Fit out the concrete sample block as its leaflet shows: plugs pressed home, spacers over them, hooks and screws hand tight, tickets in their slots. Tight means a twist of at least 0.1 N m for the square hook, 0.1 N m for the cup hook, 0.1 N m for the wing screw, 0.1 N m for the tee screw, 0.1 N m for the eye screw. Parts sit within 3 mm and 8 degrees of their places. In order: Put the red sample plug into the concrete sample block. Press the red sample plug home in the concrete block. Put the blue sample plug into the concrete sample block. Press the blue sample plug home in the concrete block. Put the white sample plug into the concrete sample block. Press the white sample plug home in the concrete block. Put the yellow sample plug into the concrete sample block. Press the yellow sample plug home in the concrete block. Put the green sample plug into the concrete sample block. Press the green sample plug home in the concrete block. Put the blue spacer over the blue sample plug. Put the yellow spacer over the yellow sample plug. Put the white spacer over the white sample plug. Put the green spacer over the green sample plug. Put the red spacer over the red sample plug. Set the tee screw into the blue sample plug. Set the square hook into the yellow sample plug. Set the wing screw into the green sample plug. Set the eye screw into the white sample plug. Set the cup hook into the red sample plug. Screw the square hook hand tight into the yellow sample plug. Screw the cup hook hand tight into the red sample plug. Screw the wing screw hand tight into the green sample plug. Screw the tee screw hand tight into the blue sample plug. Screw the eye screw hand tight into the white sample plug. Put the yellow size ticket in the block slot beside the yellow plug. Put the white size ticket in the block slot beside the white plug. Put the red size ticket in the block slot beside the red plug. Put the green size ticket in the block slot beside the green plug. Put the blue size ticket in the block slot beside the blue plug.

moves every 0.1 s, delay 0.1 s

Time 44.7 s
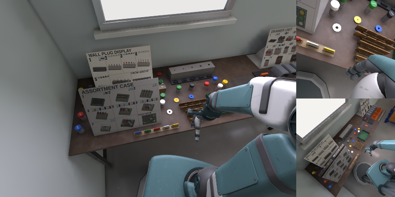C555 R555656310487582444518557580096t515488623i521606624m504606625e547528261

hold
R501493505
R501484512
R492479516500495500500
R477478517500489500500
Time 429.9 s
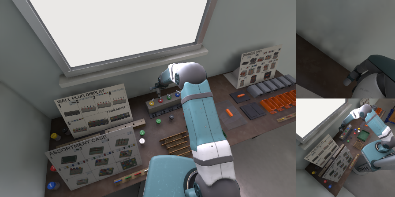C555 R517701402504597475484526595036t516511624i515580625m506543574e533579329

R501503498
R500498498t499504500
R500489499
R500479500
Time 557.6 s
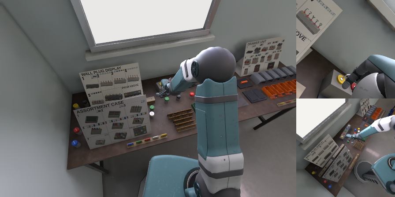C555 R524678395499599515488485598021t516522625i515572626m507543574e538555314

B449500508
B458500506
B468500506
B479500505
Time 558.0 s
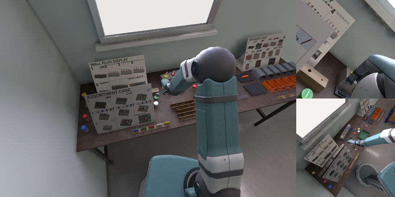C555 R524678395499599515488485598021t516522625i515572626m507543574e538555315

hold
B499500494
B501500482
B500500469
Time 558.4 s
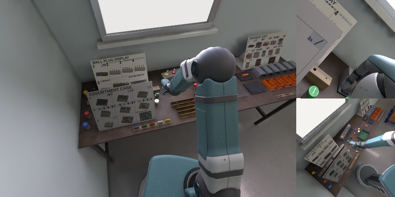C555 R524678394499599515488485598021t516522625i515572626m507543574e538555313

R501499499500501501500 B500500457
B500500446
R501500501500500500500 B500500437
R501500500 B500500431
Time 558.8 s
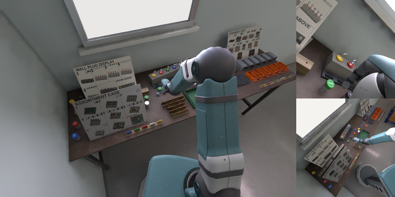C555 R525678395498599515489485598021t516522625i515572626m507543574e538555314

B500500427
B500500425
B500500426
R501500500 B500500429
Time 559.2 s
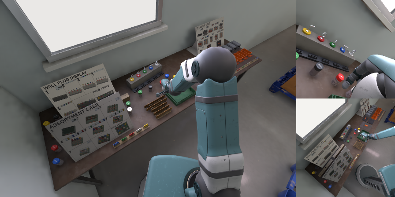C555 R525678394498599515488485598021t516522625i515572626m507543574e538555314

B500500434
R500500500 B500500442
B500500452
B500500464
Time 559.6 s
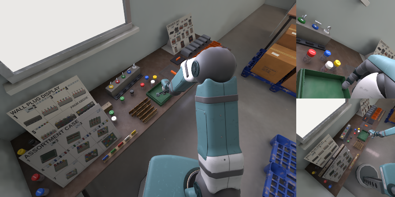C555 R525678395498599515488485598021t516522625i515572626m507543574e538555314

B500500476
R499500499 B500500489
hold
hold
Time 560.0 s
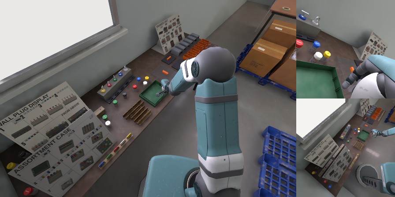C555 R524678394498599515488485598021t516522625i515572626m507543574e538555314

hold
hold
R493503492500498500500t499506500i500493500
R485507482500496500500
R478510474499495500500t500506500
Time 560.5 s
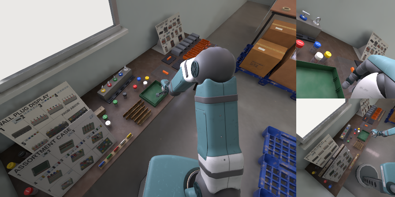C555 R522679392498599515486485598016t515525625i515568626m507543574e536555313

R473512469499493500500t500504499i500495499m500500499
R469514466499492500500t500502500i500499500m499500500
R467514465499491500500
R466513464499491500500m500500501
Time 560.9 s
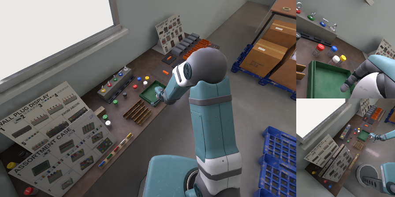C555 R510685379497599514476486596009t515530624i515564626m506543574e529555312

R466512464499491500500
R466514463499490500500
R466516463499490500500
R465516462499489500500
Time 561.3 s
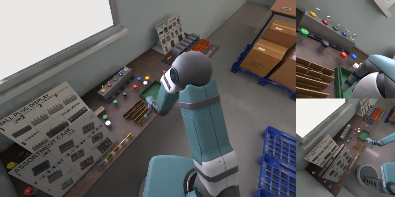C555 R496690363496599512462487592010t515529625i515565626m506543574e520557311

R464516461499489500500
R465515461499488500500
R466513461499488500500
R466512461499488500500
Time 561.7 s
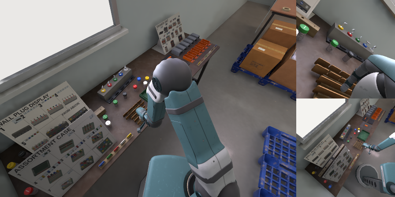C555 R482697347494599510447488584010t515529625i515565626m506543574e508561309

R466513462499488500500
R471517467499490500500
R478521474499492500500
R488521485
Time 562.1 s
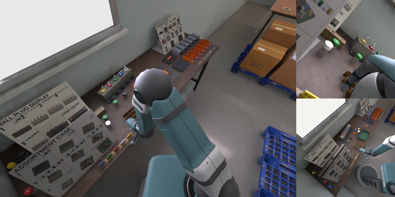C555 R469704332493599508434490574010t515529625i515565626m506543574e497568305

R496517494
R499510498
R500503499500500500500
R500500499
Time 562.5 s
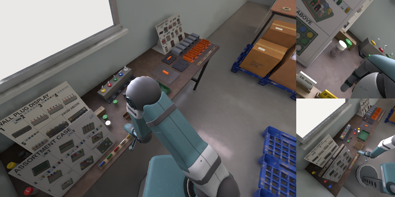C555 R467710330493599507432490573010t515529625i515565626m506543574e494572306

hold
R499501500
R496505500500499500500
R494510500
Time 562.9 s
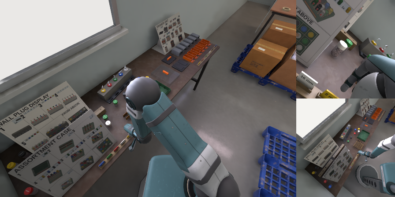C555 R466711329493599507432490572010t515529625i515565626m506543574e493573307

R495513500500499500500
R498512500
R500506500
hold
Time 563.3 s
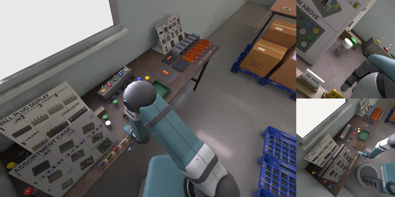C555 R465716330493599507431490572010t515529625i515565626m506543574e491578308

hold
hold
R500500500t500506500i501493500
hold
R500500499t500506500i501493500
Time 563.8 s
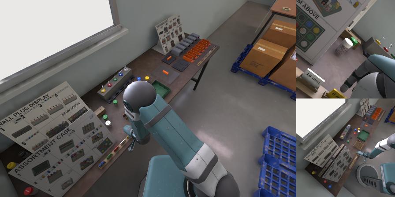C555 R465716330493599507431490572003t515533625i516560626m506543574e491578308

Rt500506500i501493500
Rt500506500i501493500
Rt500506500i500494499
Rt500504498i500494498m500500499
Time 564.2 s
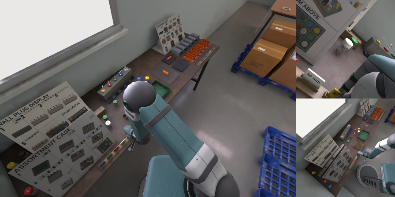C555 R465716329493599507431490572000t515538625i517553626m506543574e491578308

Rt501507497i501493498m500500497
hold
Rm500500497
Rm500500497
